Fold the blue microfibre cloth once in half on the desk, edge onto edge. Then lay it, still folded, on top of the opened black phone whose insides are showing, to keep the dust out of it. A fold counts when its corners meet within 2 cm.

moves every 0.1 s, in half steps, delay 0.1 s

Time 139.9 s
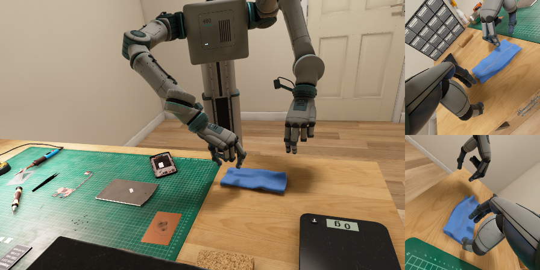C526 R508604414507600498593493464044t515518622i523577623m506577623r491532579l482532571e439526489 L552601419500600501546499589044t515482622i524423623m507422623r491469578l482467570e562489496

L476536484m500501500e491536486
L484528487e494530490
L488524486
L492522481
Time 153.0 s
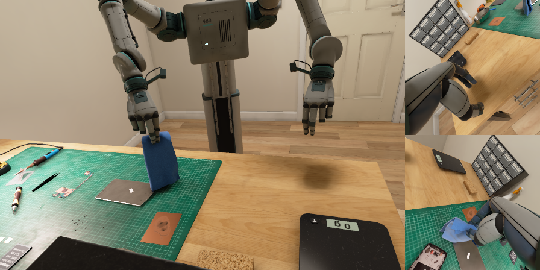C526 R458580416500600500534500406003t512540622i518557621m506557623r492528564l483531556e425483505 L568590426500600501546499589044t515482622i524423623m507423623r491469578l482467570e570478502

R486548554
R485546557
R485546557
R485548557
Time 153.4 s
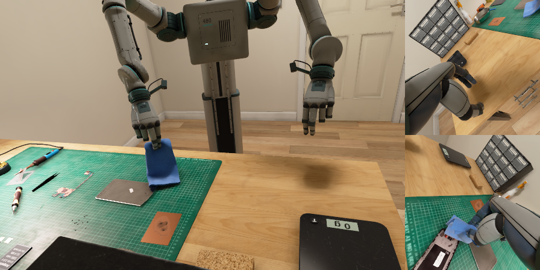C526 R455591428500600500533500406003t512540622i518557621m506557623r492528564l483531556e428480505 L568590426500600501546499589044t515482622i524423623m507423623r491469578l482467570e570478502

R485548557
R484546558
R485542557
R487538556
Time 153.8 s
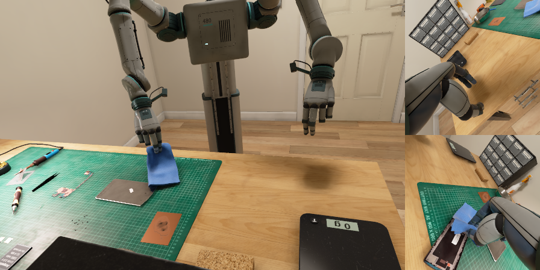C526 R451601440500600500533500406003t512540622i518557621m506557623r492528564l483531556e433479503 L568590426500600501546499589044t515482622i524423623m507423623r491469578l482467570e570478502

R488532547
R488524539
R490516529
R492512522
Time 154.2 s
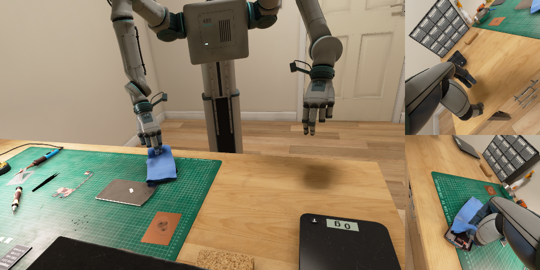C526 R449608451500600500533500406003t512540622i518557621m506557623r492528564l483531556e434481502 L568590426500600501546499589044t515482622i524423623m507423623r491469578l482467570e570478502

R498506513
hold
R500500500
hold
